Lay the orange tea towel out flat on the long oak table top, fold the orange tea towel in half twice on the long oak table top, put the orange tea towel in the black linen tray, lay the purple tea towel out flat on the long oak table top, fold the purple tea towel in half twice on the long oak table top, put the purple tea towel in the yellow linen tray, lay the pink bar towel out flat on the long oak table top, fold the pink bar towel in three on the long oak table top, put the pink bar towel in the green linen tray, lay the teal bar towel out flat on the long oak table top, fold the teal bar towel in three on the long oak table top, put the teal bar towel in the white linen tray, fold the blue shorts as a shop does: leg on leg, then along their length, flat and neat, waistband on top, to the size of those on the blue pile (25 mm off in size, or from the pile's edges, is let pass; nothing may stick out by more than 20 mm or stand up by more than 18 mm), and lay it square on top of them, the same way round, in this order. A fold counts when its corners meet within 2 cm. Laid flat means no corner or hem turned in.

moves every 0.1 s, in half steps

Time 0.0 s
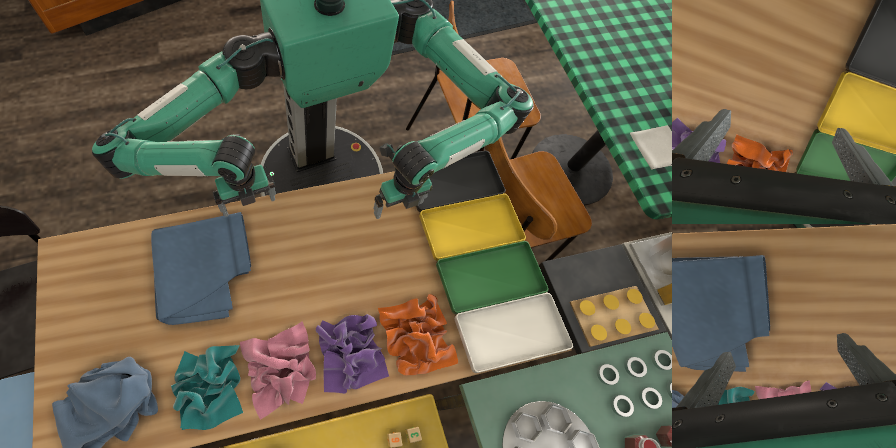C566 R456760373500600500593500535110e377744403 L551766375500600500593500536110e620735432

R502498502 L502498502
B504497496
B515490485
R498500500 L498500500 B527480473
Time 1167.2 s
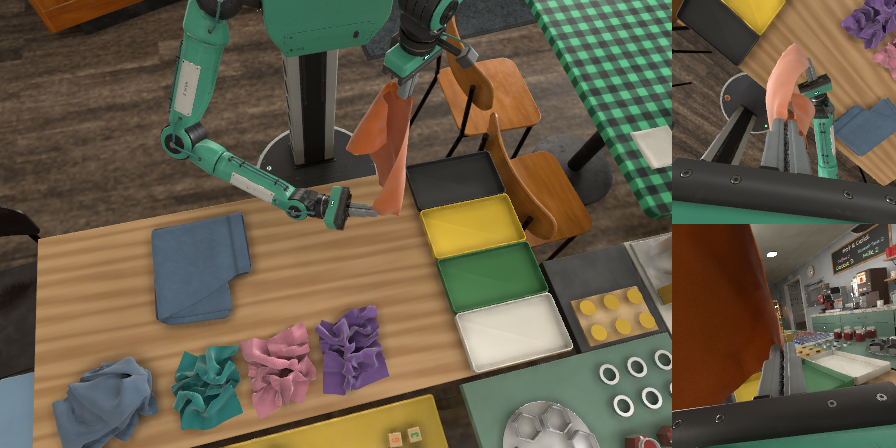C566 R538772375594474477476500403002e406770432 L541679394500600501428500431002e603610463

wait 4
R502498502500500500497
hold
R500498502
R500498502498500500504
hold
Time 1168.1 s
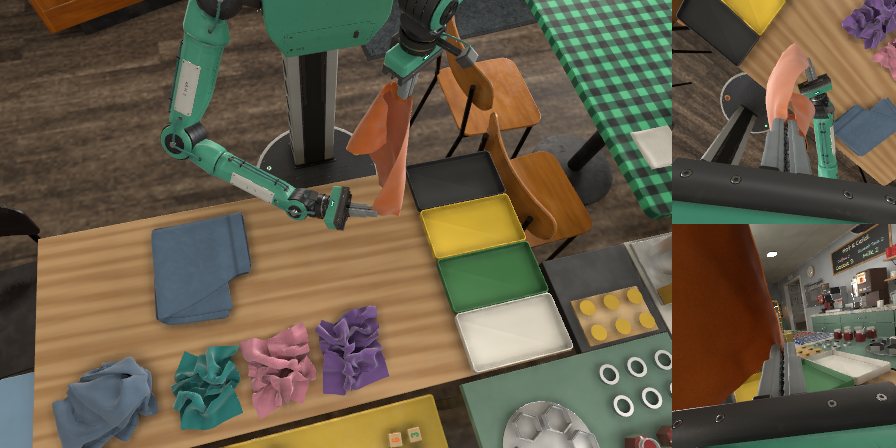C566 R538772375594474477476500403002e406770432 L541679394500600501428500431002e603610463

R500498502500500500500
hold
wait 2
R493494505500498504500 L502504504498516502500
R487490511501496508500 L502508504498530502500
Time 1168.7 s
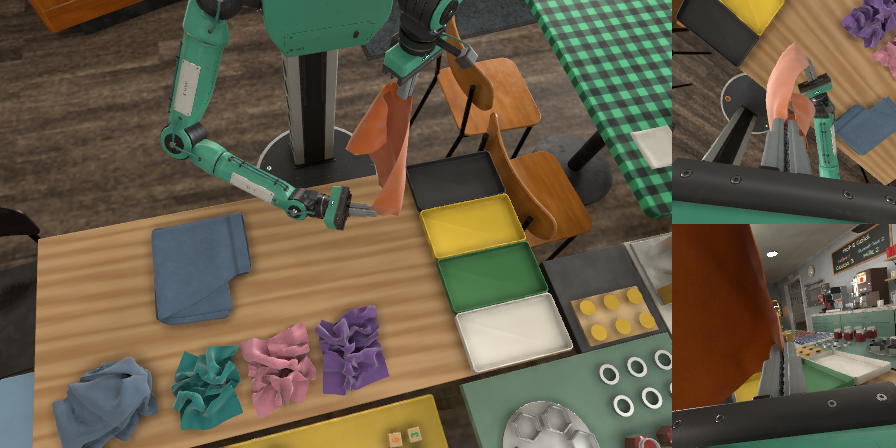C566 R537772376594475478477500403002e405770431 L541679394500600500425500434002e604611462

R485486513501494510500 L503510506498536500500
R485486511499494510500 L501510508498536500500
R483486510499494510500 L501510506498536502500
R483488510501494510500 L503510506498536502500
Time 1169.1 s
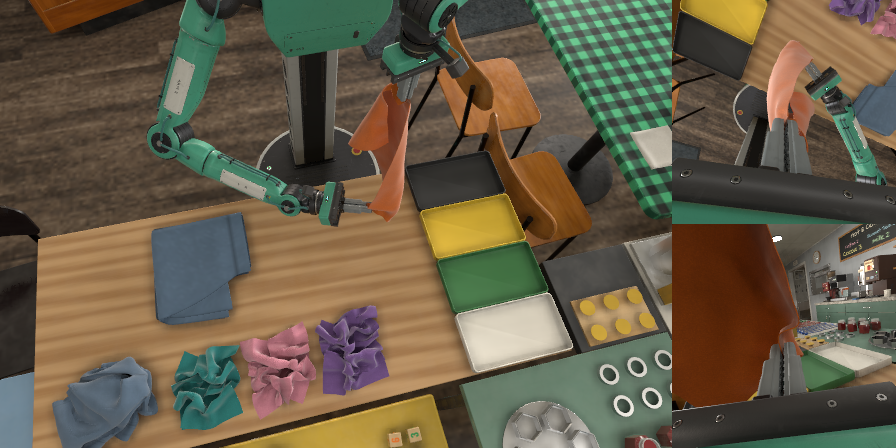C566 R534770377597482481481499402002e398764427 L542682395499600499410499457002e608614461

R485488511501492510500 L503512506498538502500
R485488513501494510500 L503510506498536502500
R483490510501494510500 L503512506498536500500e513514491
R483488510501494510500 L501512508498536500500
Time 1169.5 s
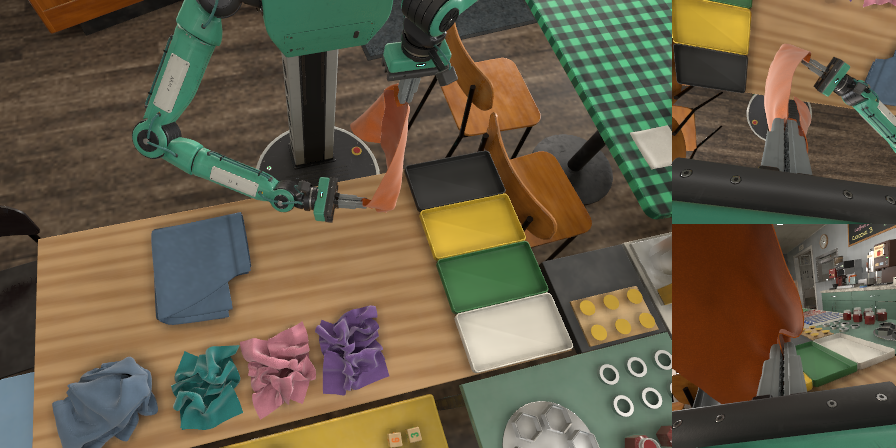C566 R530768379598490485485499401002e392756423 L542685396498600498402497483002e612618459

R483488510499494510500 L501510508498536500500
R485488511501494510500 L503510506498538502500
R485488509501494510500 L503510506498538502500
R483488508501494510500 L503510506498536502500
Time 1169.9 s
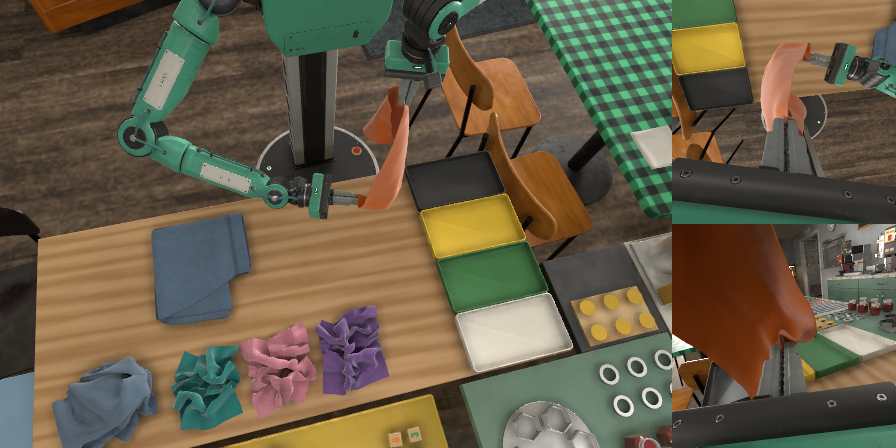C566 R527765381599497489489498401002e387748418 L543687397497600497401497511002e616622457

R483488510499494510500 L503512508498534502500
R483488512499494510500 L503510508498536500500
R483488512501492510500 L503510508498538500500e511516493
R483488510501492510500 L501510506498536502500
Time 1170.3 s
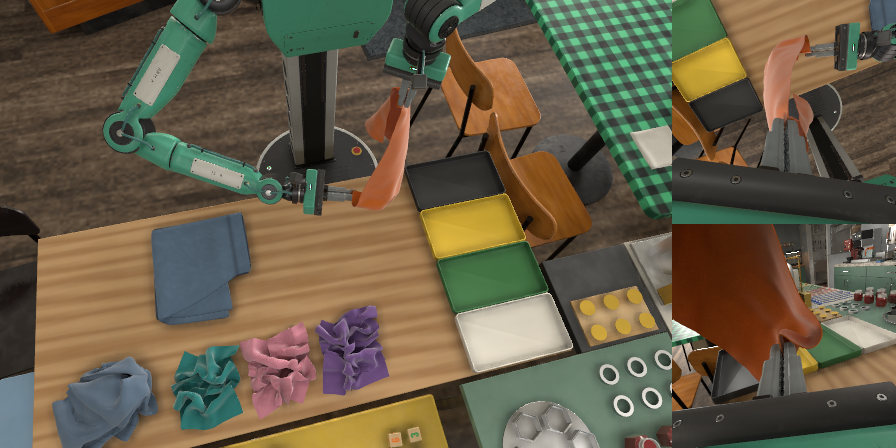C566 R523763383600505494494498400002e382738414 L543690398495600497407497537002e619626456

R485486511501494510500 L501512506498536502500
R485488513501494510500 L503512506498536500500
R483488512501494510500 L503512508498536500500
R481488510501494510500 L501510508498536502500
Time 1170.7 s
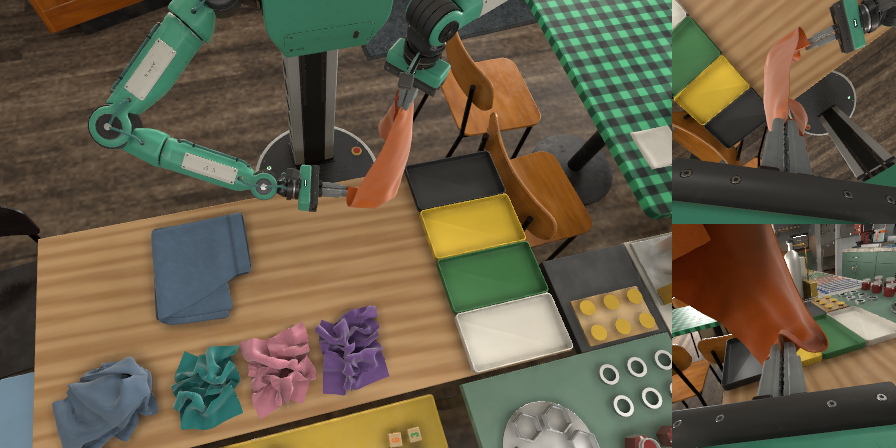C566 R519761385599512498498498400002e379728411 L544693398494600497421497561002e622630454

R483488510501494510500 L503510508498536502500
R483488510501494510500 L503510506498536502500
R485488513499494510500 L503510506498538500500e509518493
R483488512499494510500 L503512508498536500500e507516493
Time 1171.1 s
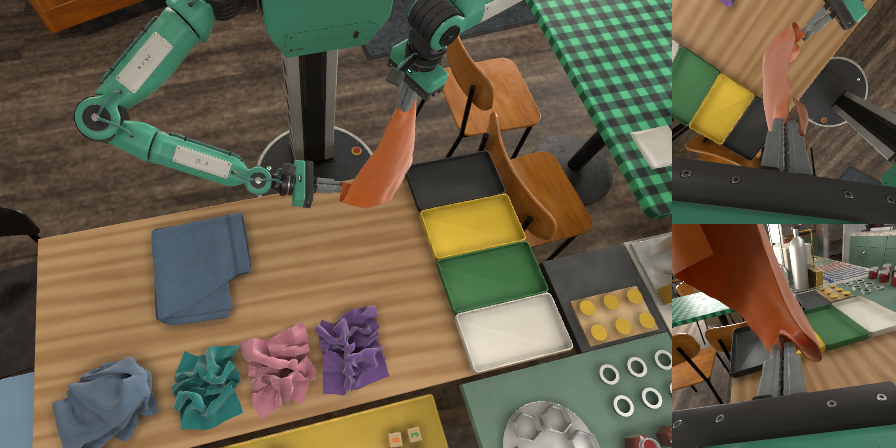C566 R515759386598519502502499400002e376718408 L544695399492600497440498580002e625634453

R483488512501494510500 L501512508498536502500e509518493
R481488512501494512500 L501510508498536502500
R475484512500494516500 L505512511498536502500
R469478511500494518500 L505516515498536504500
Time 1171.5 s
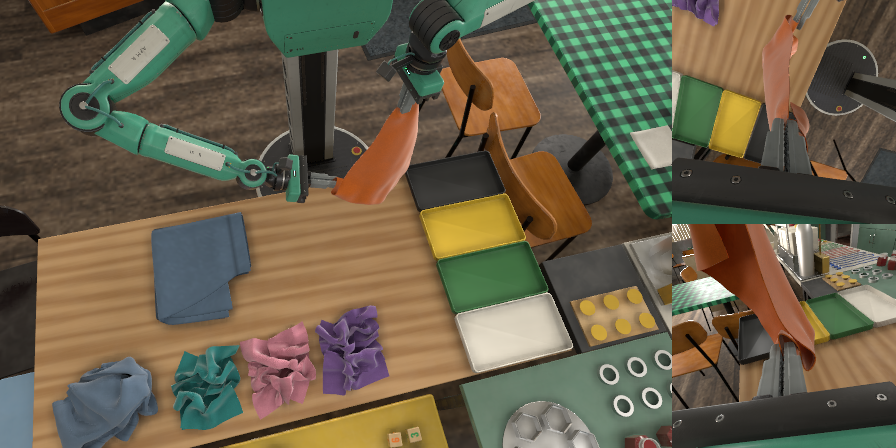C566 R511756389596528506506500400002e374705406 L544698400491600498464499593002e628638452

R465476509500494520500 L504518517496534504500
R465476509500494522500 L504516517496534504500
R463476508500494522500e507394495 L504516517495534506500
R463476508500494522500 L505518515497536506500
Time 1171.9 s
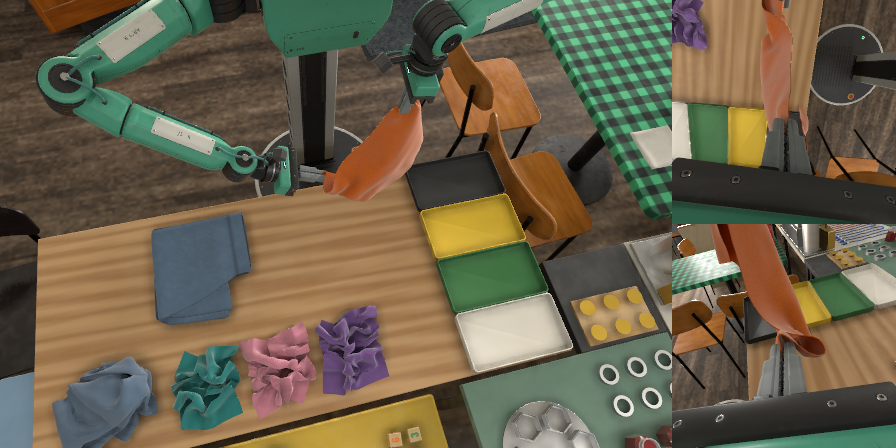C566 R503751390590542509510501400002e373685405 L545702403487599498489501599002e632644453

R463476508500494522500 L505518515496536504500
R463478508500494522500 L504518517496534504500
R461478508502494522500e509424513 L504518519496534504500e514522503
R461476508502494522500e504436519 L504520519498536504500e514522503
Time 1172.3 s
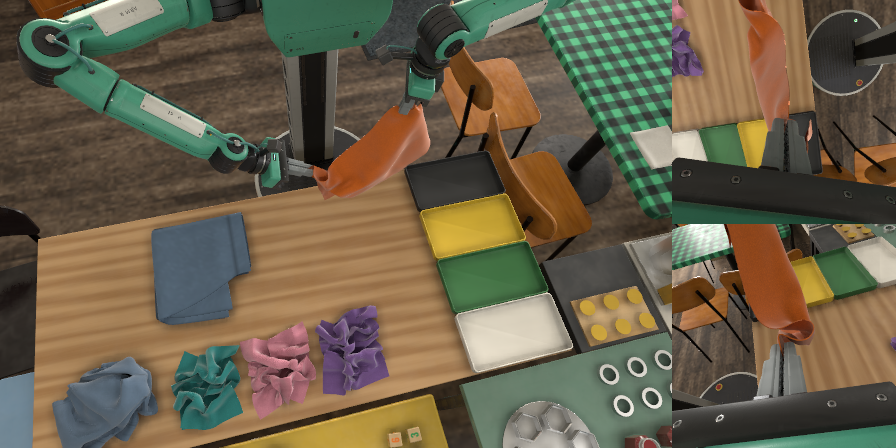C566 R494747391582556513513504401002e374666408 L546706406484599499515504599002e636649453

R461476510500494520500e496454524 L504518517498534504500
R463474510500492522500e486472525 L504516517495534506500
R463474510500494522500e484482524 L504518517495536506500
R461474508500494522500e484484524 L504518517496536504500
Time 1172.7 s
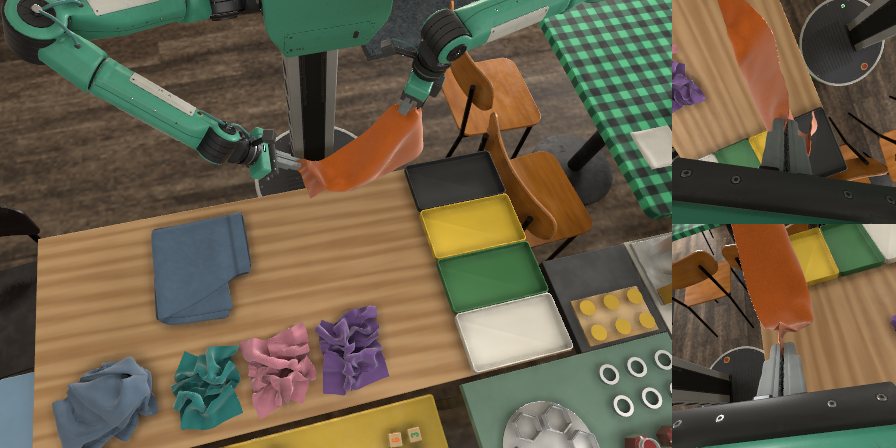C566 R486741393572567516516506402002e371658414 L547710409480598501540507591003e639654454

R461476508500494522500e486486523 L504520517498534504500
R461476508500494522500e488486521 L502518516496534504500
R461476508500494520500e490488521 L505518515496536504500
R461476508500494520500e488492519 L505518515496536504500
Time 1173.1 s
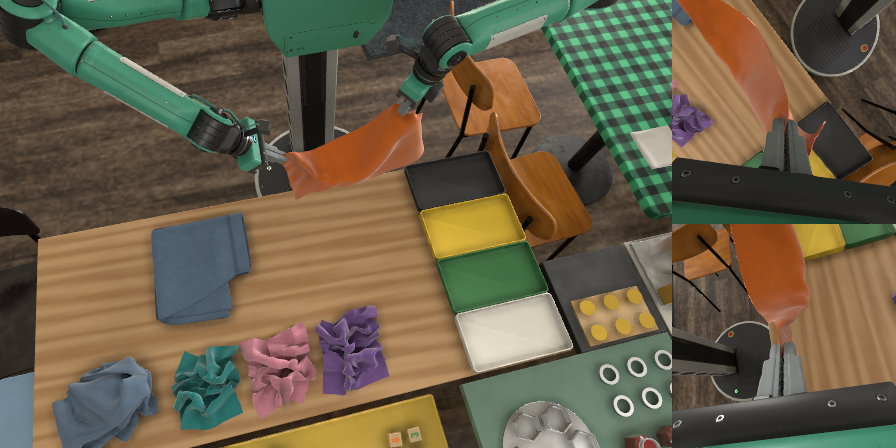C566 R477737394560578519519509402002e367655420 L547715412478598503562511577003e641659455

R461474510500494522500e486500517 L504518517498534504500
R459474510500494522500e486504515 L504516519496534504500
R459474510502494520500e486508515 L504518519496534504500
R461472510502496520500e489508511 L504518519495536506500
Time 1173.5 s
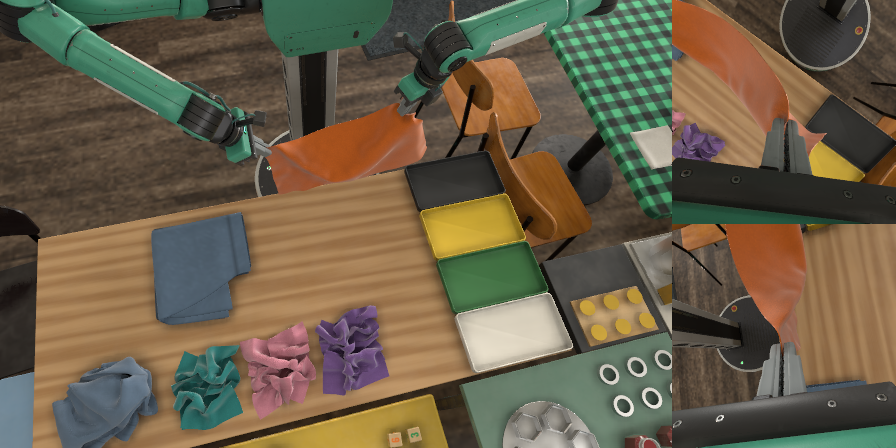C566 R468731395547586521521512403002e363656425 L548719415477597506580515558002e643664455

R461474508500496522500e491508507 L504518517497536506500
R459476508500494522500e491510505 L506516517498534504500
R459476508500494522500e494510503 L506518517496534504500
R463476506500494520500e496508502 L504516517496532504500
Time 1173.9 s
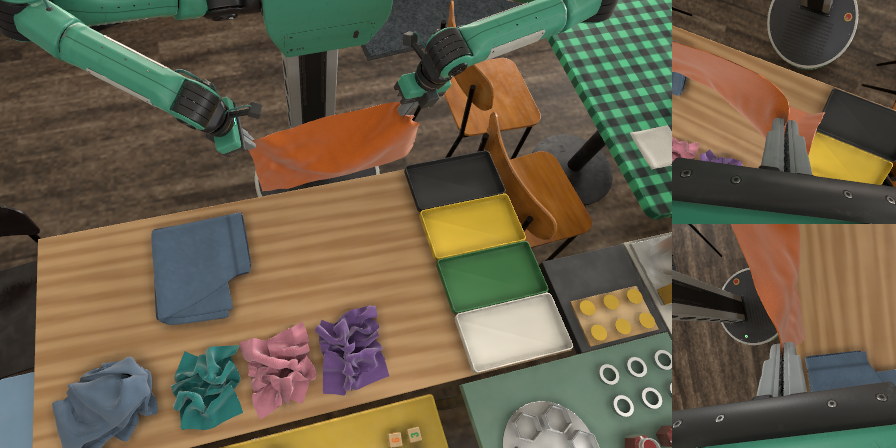C566 R459726397532592522522516404002e360659428 L549723418476596510592519535002e645669456

R477484506501496512500 L503510510498520502500
hold
L502498502500502500500
hold
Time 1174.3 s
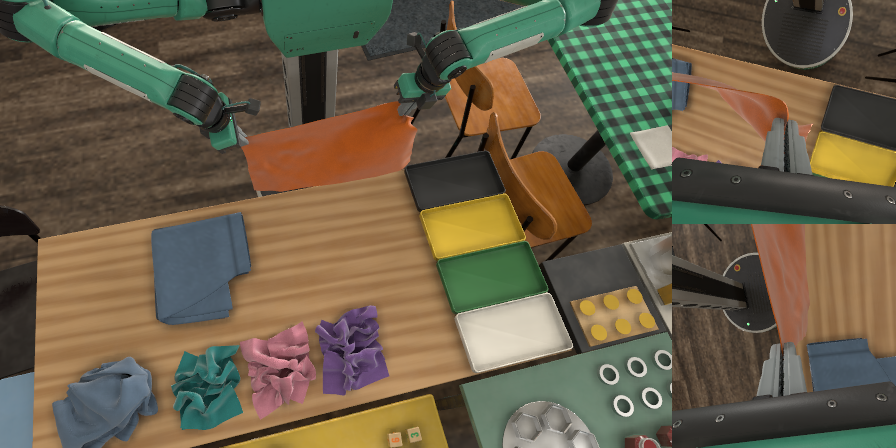C566 R456724397526594523523517404002e360660428 L550725419476596512594521527002e646670456

hold
hold
hold
R500498502
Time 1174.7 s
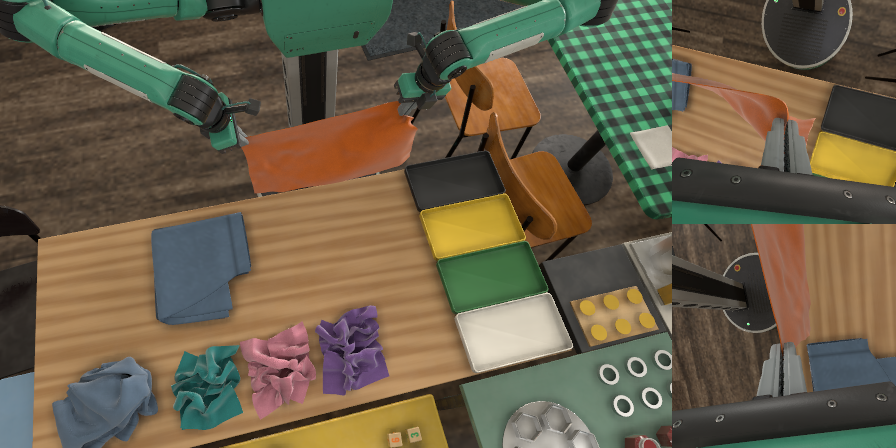C566 R456724397526594523523517404002e360660428 L550724419476596512594521527002e646670456

L500500502
R500506502 L500506502
R500518502e502518496 L502520504e500522498
R500534504e502534496 L502534504e500538500
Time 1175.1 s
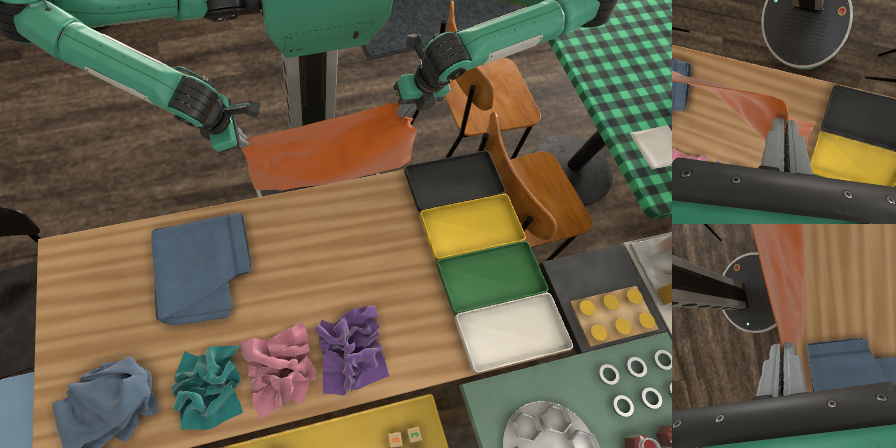C566 R456726397526594523523517404002e360661428 L550727419476596512594521527003e646672456

R502544502e502544496 L502546502e500546500
R502550502e503544494 L500550502e500548498
R500546502e502542496 L500546502e500546498
R500542502e502542496 L502542504e500544498
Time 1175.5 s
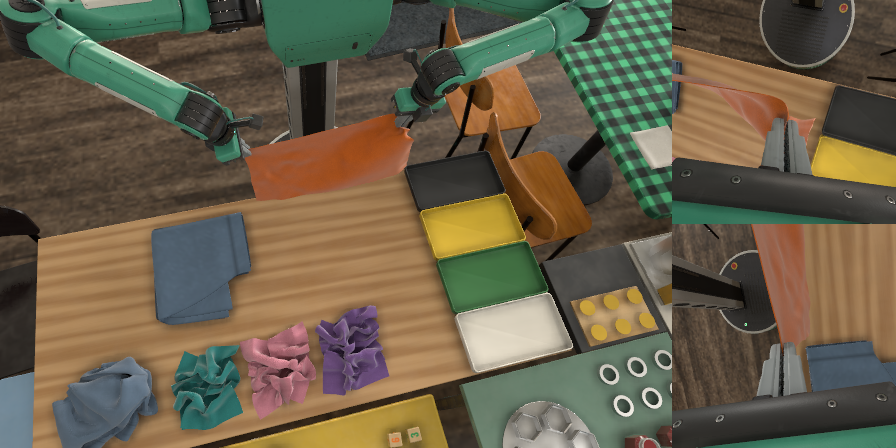C566 R456737397526594523523517404002e360671428 L550737419476596512594521527002e646682456

R500536504e502538496 L502536504e500542500
R500534504e502536496 L502536504e500540500
R500532502e502534498 L500534502e498538498
R500536502e504536496 L500536502e498540498
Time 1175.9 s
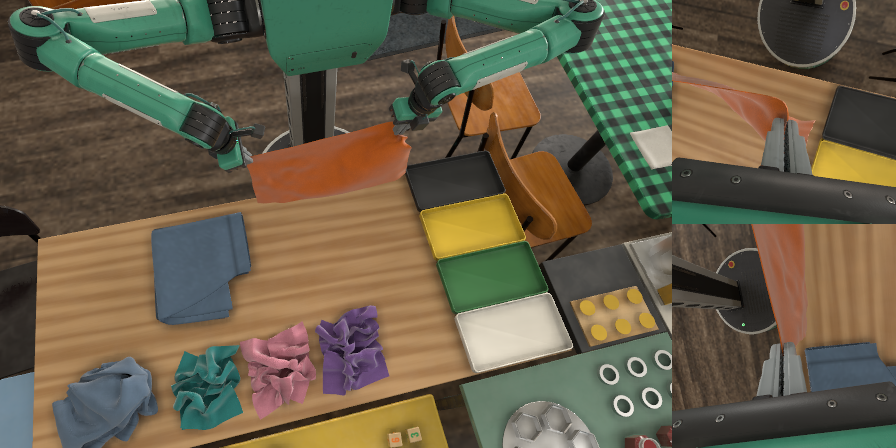C566 R456745397527594523523517404002e360680428 L550745419476596512594521527002e646690456

R500540502e504538496 L502540502e500542500
R502540502e502540496 L502540502e500542500
R502534502e502540496 L500536502e500540500
R500526502e502536498 L500526504e498536500
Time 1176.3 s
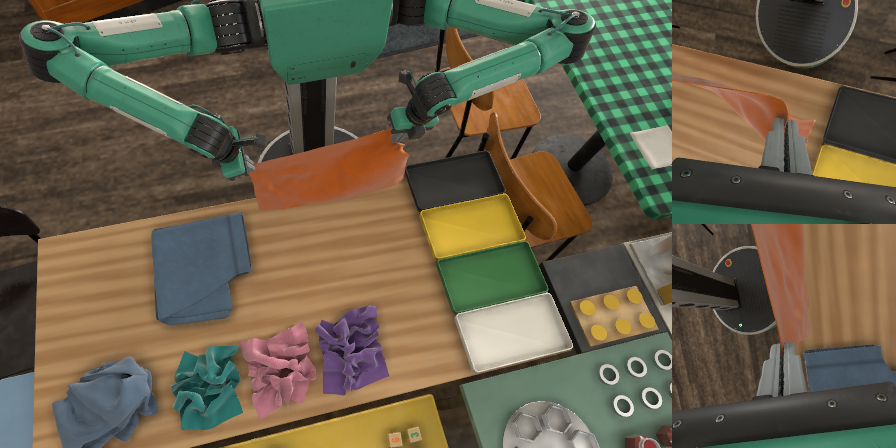C566 R456754397526594523523517404002e360688428 L550754419476596512594521527002e646699456

R500512502 L502512504
hold
R500498504
hold
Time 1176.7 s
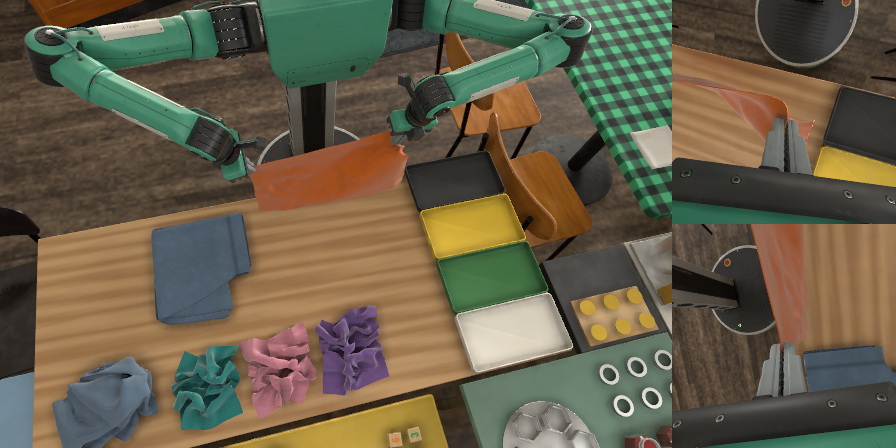C566 R456755397527594523523517404002e360691428 L550756420476596512594521527003e646701456

hold
hold
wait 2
R495504528510500503500e498514498 L495504528508500503500
R491508553520500506500e492528497 L489508551518500504500
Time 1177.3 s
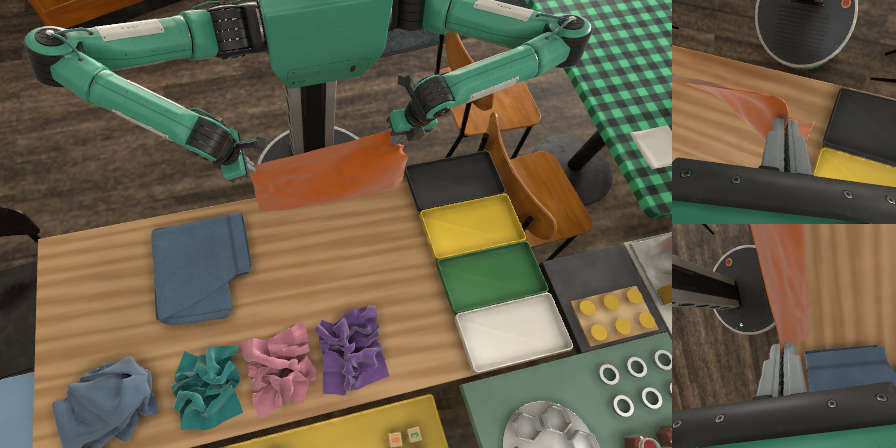C566 R456756399526593526523520405002e360692428 L549756421475596514594521527002e646702456

R488510563523502506500e488536499 L486508561522502504500
R486510563523500506500e490534499 L486506561523502506500
R486512561523500506500e490532499 L486510563523500506500
R488514557522500506500e492532499 L486514559522500506500
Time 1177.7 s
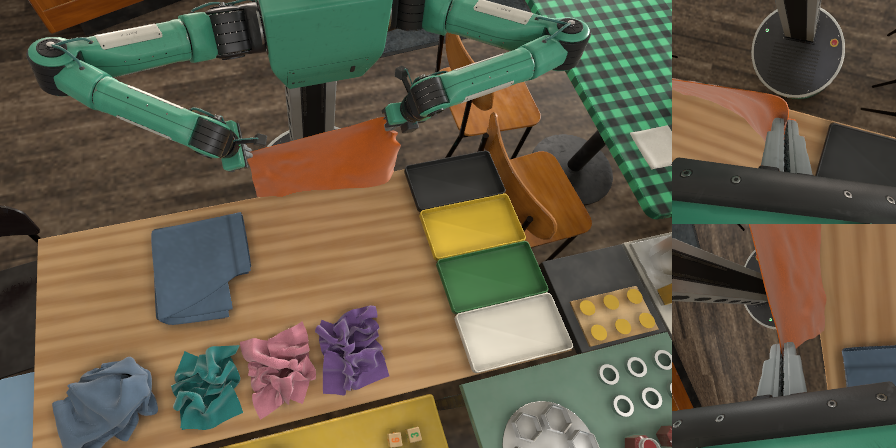C566 R453759412522589541521537409002e357700428 L546758434471591530593520530002e647705456

R491528547518500504500e494536497 L489530549518502504500
R492546535514500503500e497536494 L492548535514502503500
R493556529512500503500 L493556529512500503500
R495558528510500503500 L493558529510500503500
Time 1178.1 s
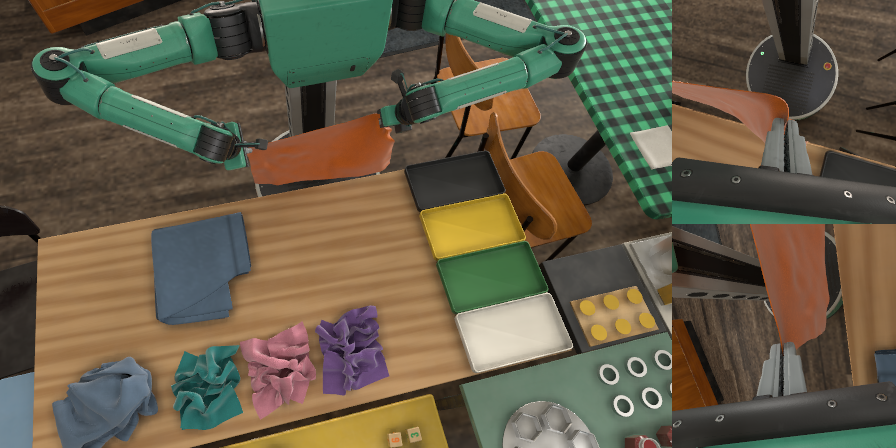C566 R451768420520584551520547414002e356707428 L544767442469586540593519532002e647711455

R497556530510500503500e503528490 L493556529510500503500
R497550530510500503500 L493550529510500503500
R498530520 L496530518e498516496
R499510508 L499510508
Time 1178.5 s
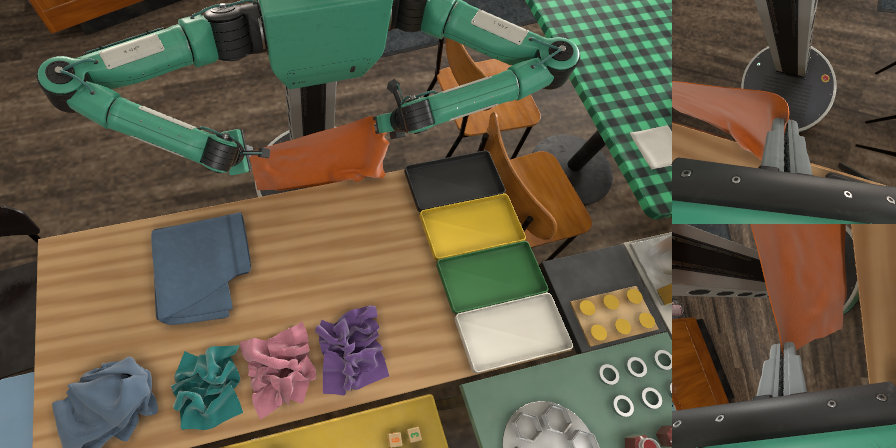C566 R451778425518581556519553418002e356712427 L543778447468583546593518533002e647718454

hold
R500498502
hold
hold
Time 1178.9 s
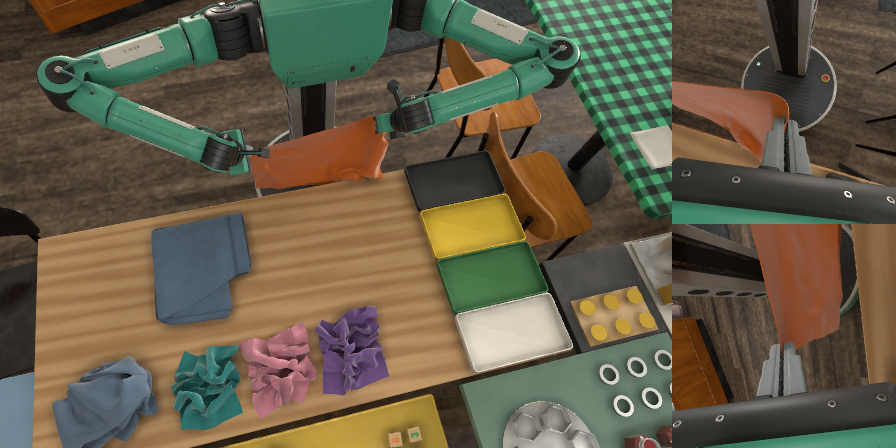C566 R450778425518581556519553417002e356711427 L543778448468583545593518533002e647717454

R500498500 L502498500
L500498500
R500498500
hold
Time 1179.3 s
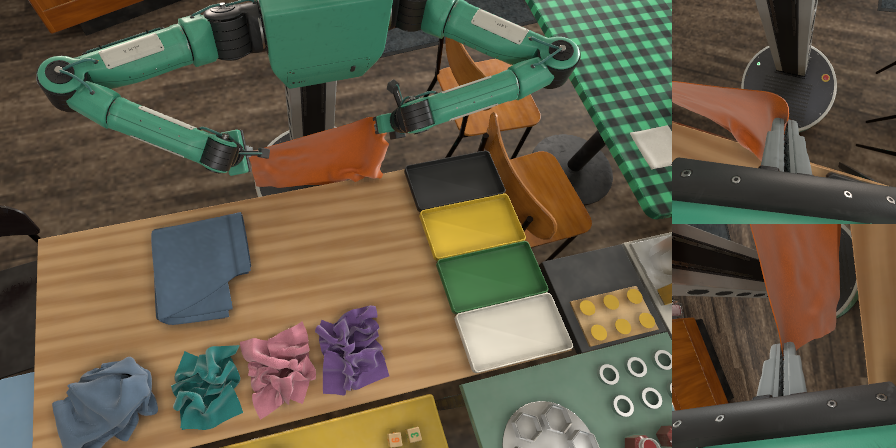C566 R450778425518581556519553417002e356711427 L542778447468583545593518533002e646717454

hold
hold
hold
hold
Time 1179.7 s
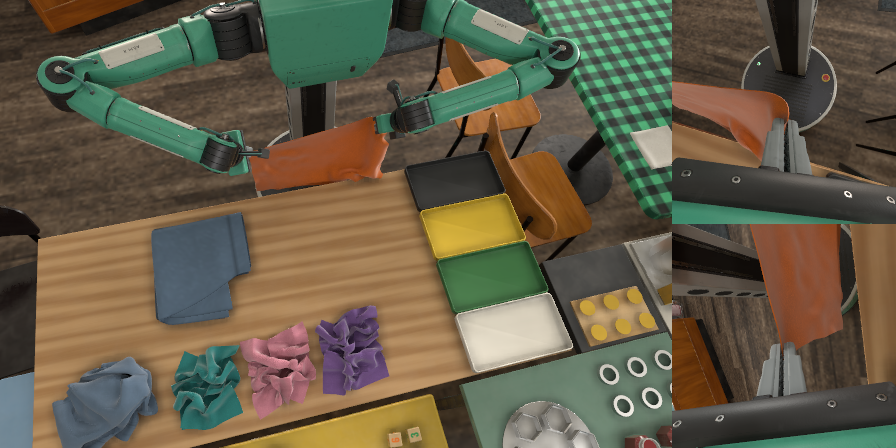C566 R450778425518581556519553417002e356711427 L542778447468583545593518533002e646717454

hold
hold
hold
hold
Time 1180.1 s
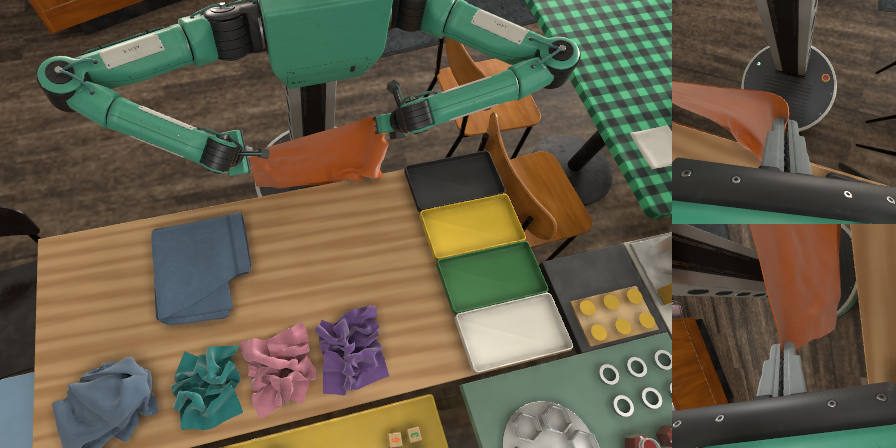C566 R450778425518581556519553417002e356711427 L542778447468583545593518533002e646717454

hold
hold
hold
hold
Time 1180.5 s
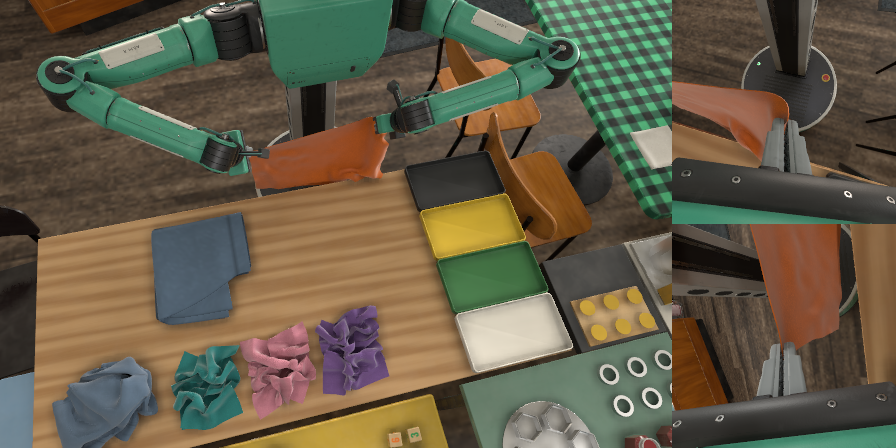C566 R450778425518581556519553417002e356711427 L542778447468583545593518533002e646717454

hold
hold
hold
hold
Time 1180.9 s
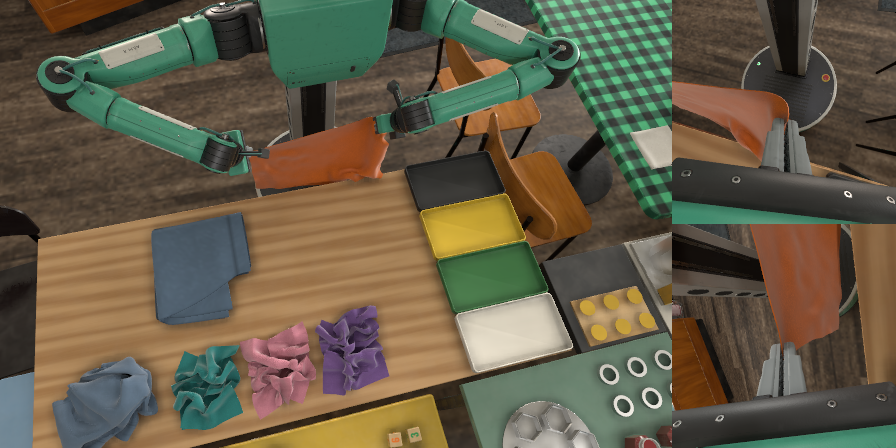C566 R450778425518581556519553417002e356711427 L542778447468583545593518533002e646717454

hold
hold
L502498502507488495500
L502500502511476489500
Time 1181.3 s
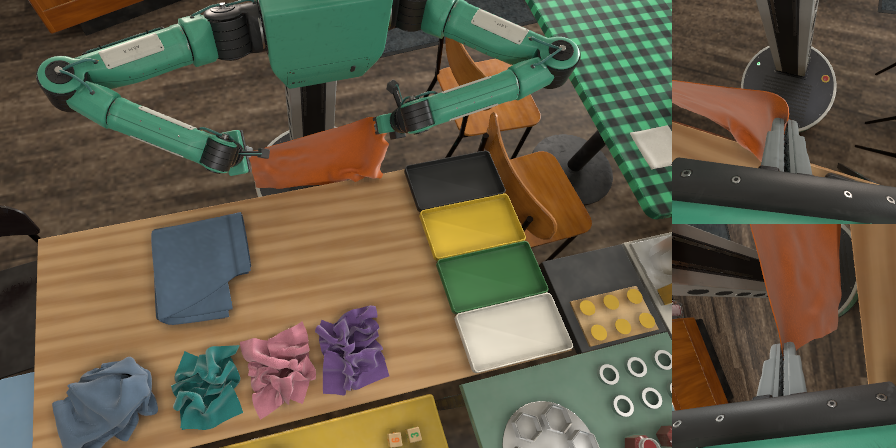C566 R450778425518581556519553417002e356711427 L542778447467583546592516537002e647717454

L502500502513470487500
L502500502513470487500
R500498502500500498500 L502500502511470487500
L502500502511470487500
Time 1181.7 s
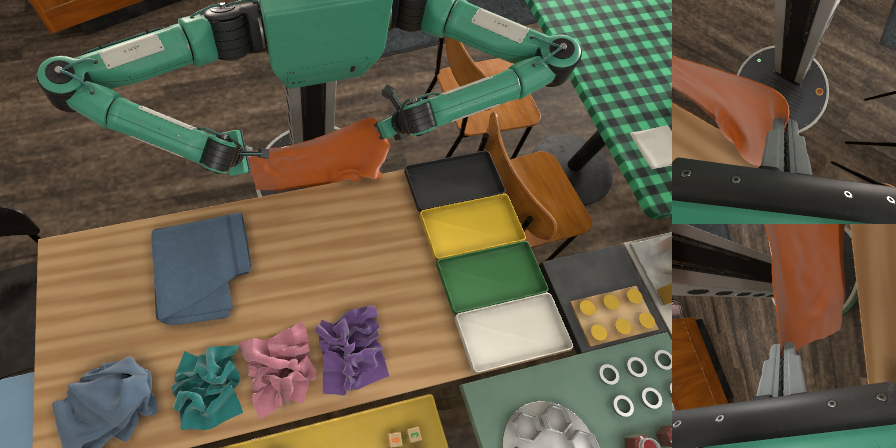C566 R450778425519581556519553417002e356712427 L543778447465582546582503557002e647716455

L500498502513470487500e500488502
L500498502513470487500
L502498502513470487500
R500500504500502500500 L502498502513470487500
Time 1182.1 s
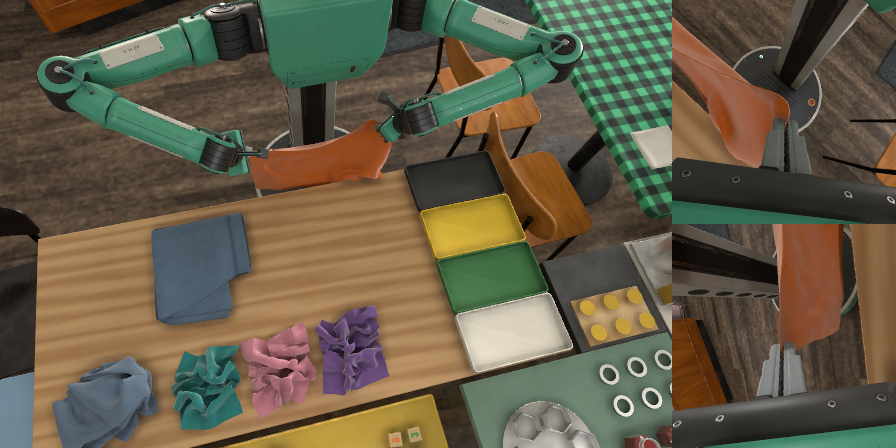C566 R450778425519581556519553417002e356712427 L543778447463581546567489573002e648714456

L502498502511470487500
L500498502511470487500
R500498502500500498500 L500500502513470487500
L502500502513470487500e498488502
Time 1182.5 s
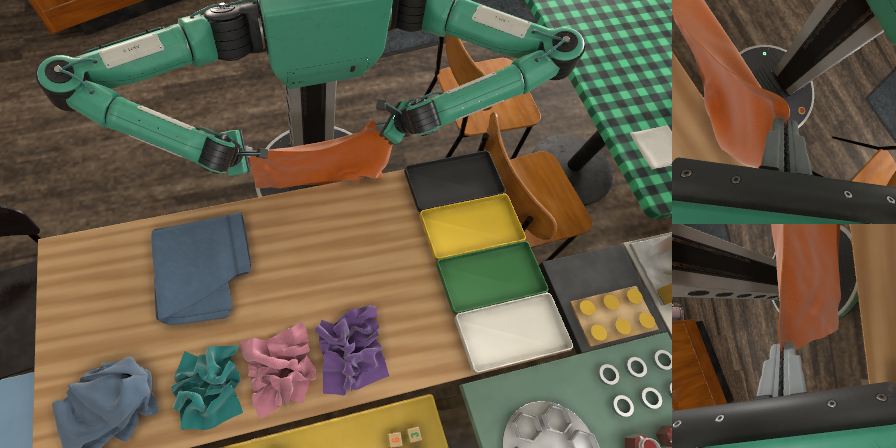C566 R450778425520580556519553417002e355712428 L543778447460580545547476585002e648713457

L502500502513470487500
R502498502 L500498502513470487500
L500498502513472487500
L502498502511472487500
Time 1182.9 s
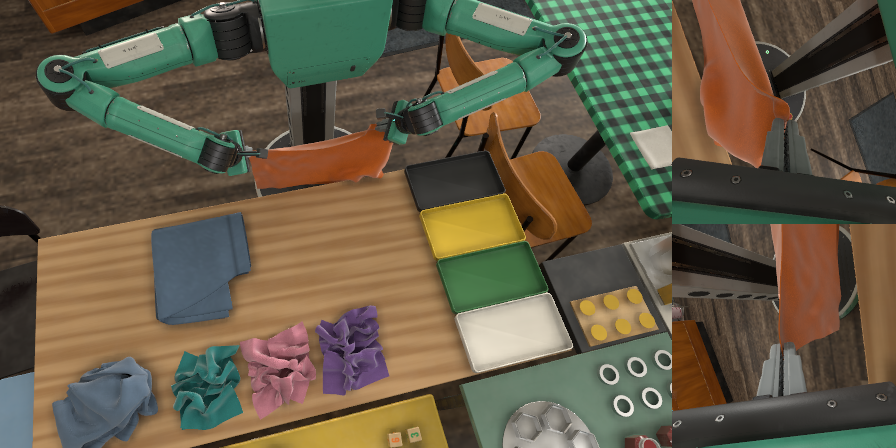C566 R450778425520580556519553417002e355712428 L543778447458579544525463590002e649711458

L502500502511470487500
R500498502500502498500 L502498502513470487500
L502498502513470487500
L502500502513470487500e498484502
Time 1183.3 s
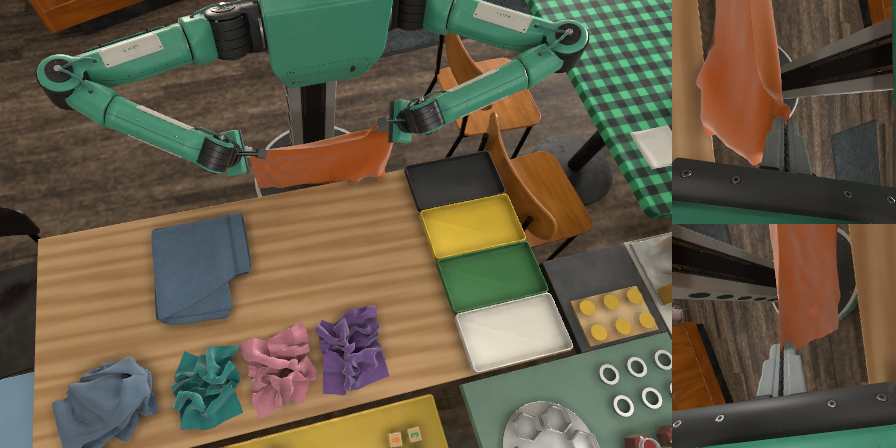C566 R450778425522580556519553417002e355712429 L543778447456579542501453588002e649709460

L502500502513470487500
L502498502511472487500
L500498502507484491500
L500500502502494496500
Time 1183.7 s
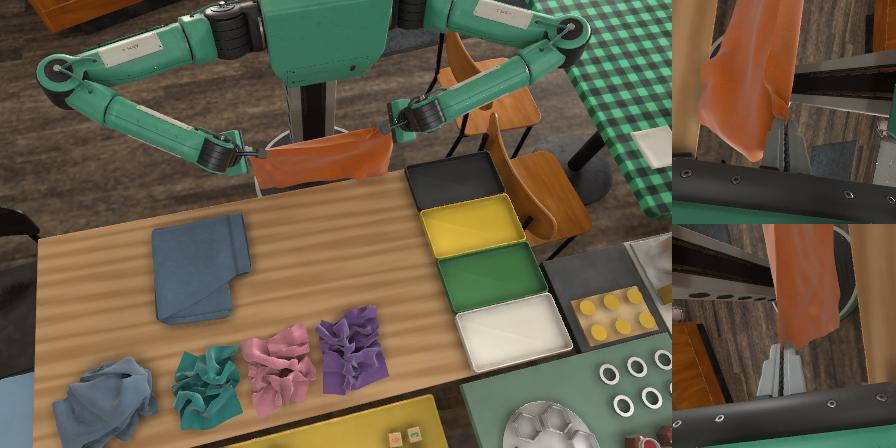C566 R450778425521580556519553417002e355712429 L543778447455580541481447583002e649706460

hold
hold
L502498502
hold
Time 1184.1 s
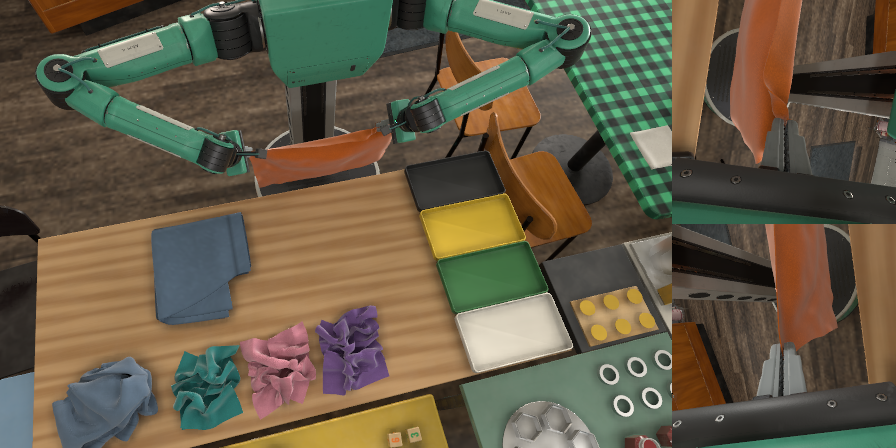C566 R450778425522580556519553417002e355712429 L543778447455580540480447583002e649706460

hold
hold
hold
hold
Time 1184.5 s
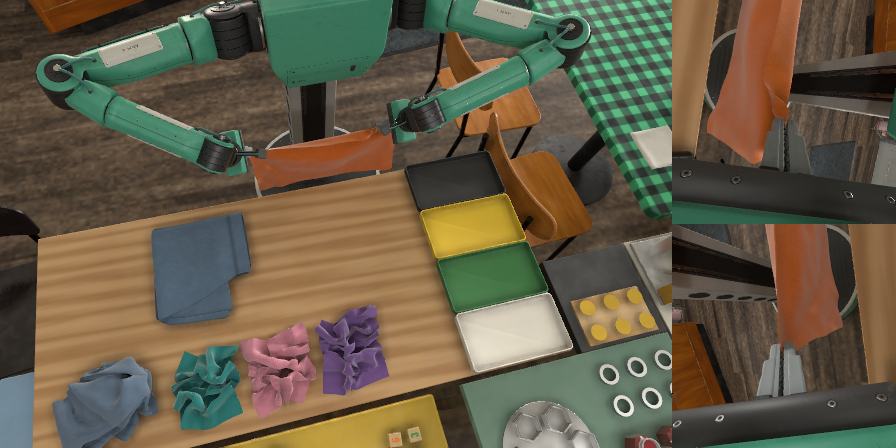C566 R450778425522580556519553417002e355712429 L543778447455580540480447583002e649706460

hold
hold
hold
hold
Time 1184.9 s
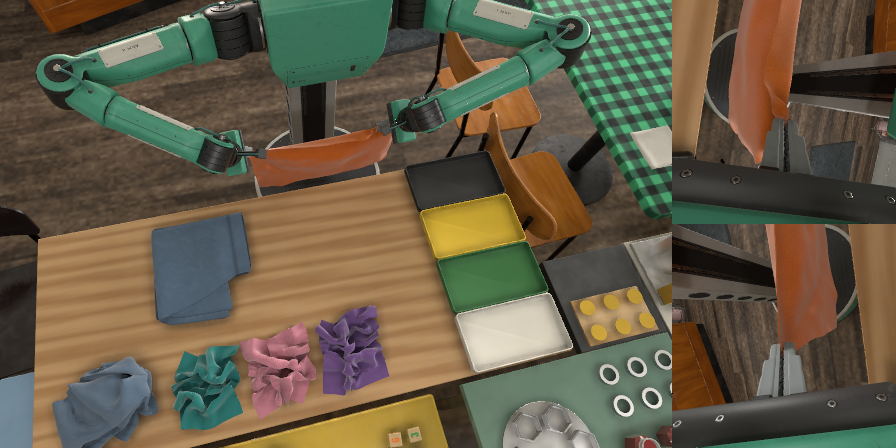C566 R450778425522580556519553417002e355712429 L543778447455580540480447583002e649706460

hold
hold
hold
hold
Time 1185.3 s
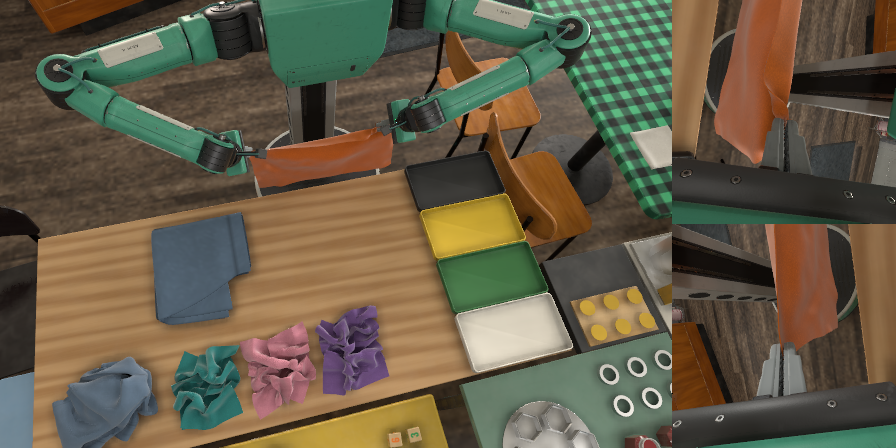C566 R450778425522580556519553417002e355712429 L543778447455580540480447583002e649706460

hold
hold
hold
hold
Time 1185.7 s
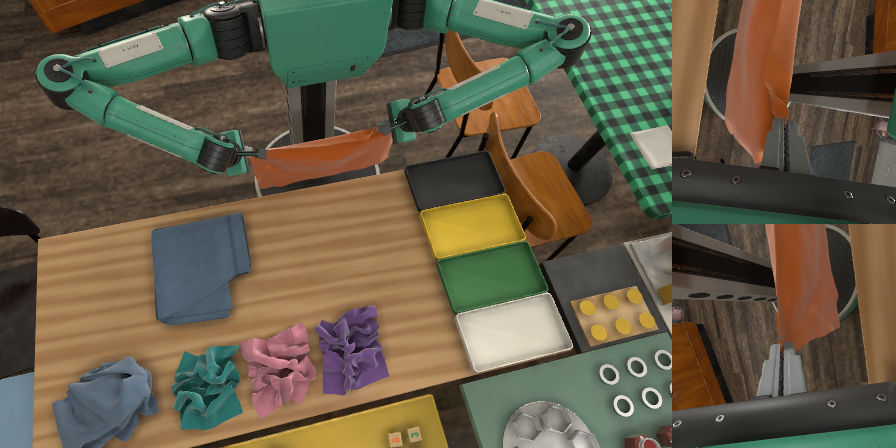C566 R450778425522580556519553417002e355712429 L543778447455580540480447583002e649706460

hold
hold
hold
hold
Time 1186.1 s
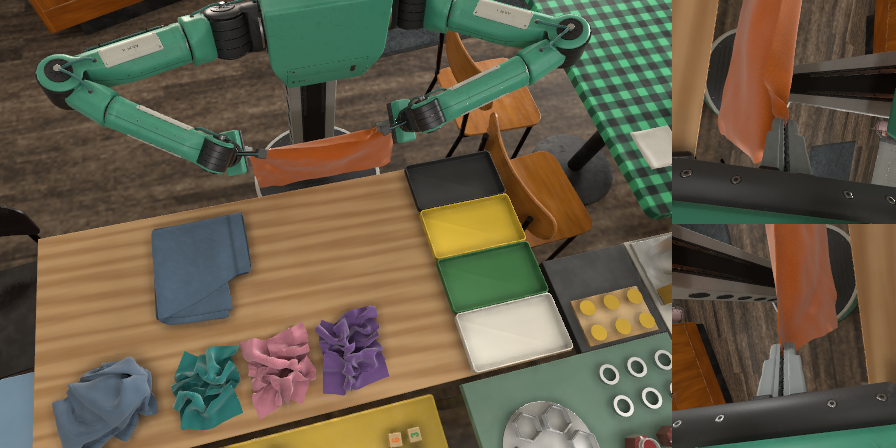C566 R450778425522580556519553417002e355712429 L543778447455580540480447583002e649706460

hold
hold
hold
hold
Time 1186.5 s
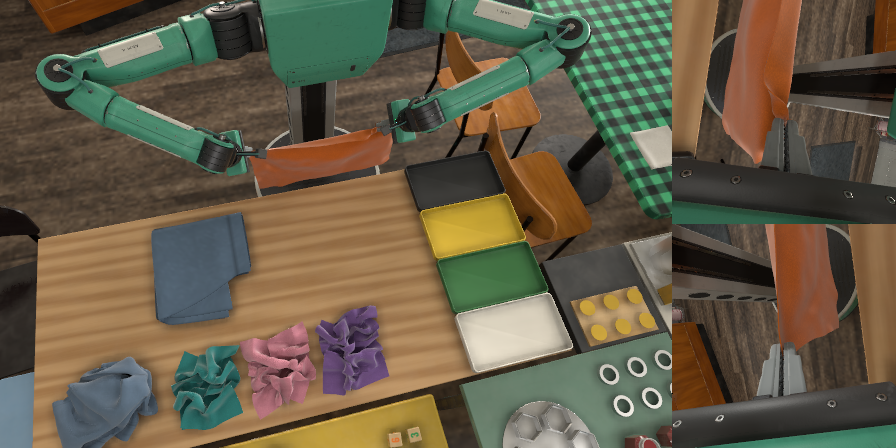C566 R450778425522580556519553417002e355712429 L543778447455580540480447583002e649706460

hold
hold
hold
R500502498500498502500 L506502501500502498500
